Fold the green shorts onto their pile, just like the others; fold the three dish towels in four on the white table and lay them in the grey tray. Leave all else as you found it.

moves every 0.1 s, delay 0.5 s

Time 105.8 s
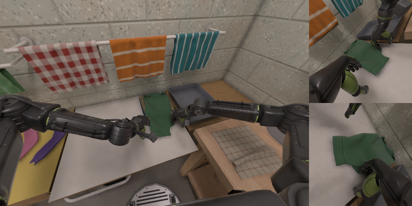C545 R539642344514599495422514561050t515514624i521579625m504579626r487580622l472582609e612566295 L490623321511599508473511404059t515490624i521416625m504416625r487415622l472414610e403555294 E492545

R501500489i501500500
R501500488
R501499488
R501499489
R501500489i500499500
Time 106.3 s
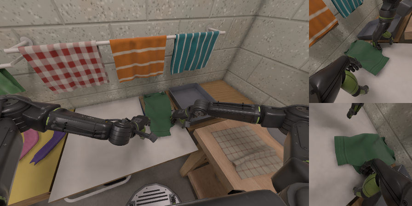C545 R539642343514599496422513561050t515514624i521580625m504579626r487580622l472582609e613566294 L490623321511599508473510404059t515490624i521416625m504416625r487415622l472414610e403555294 E492545

R501500489
R501499489i500498500
R501499489
R501500490
R500499490
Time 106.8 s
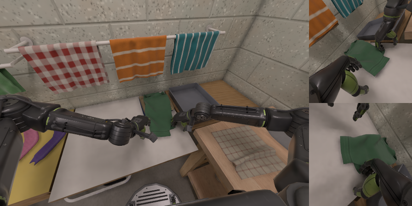C545 R539642337514599496422513561050t515514624i521580625m504579626r487580622l472582609e615566291 L490623321511599508473510404059t515490624i521416625m504416625r487415622l472414610e403555294 E492545

R500499492i500501500
hold
hold
hold
R499493499500500502500t500501500i500499500m500499499r500499500l500498500
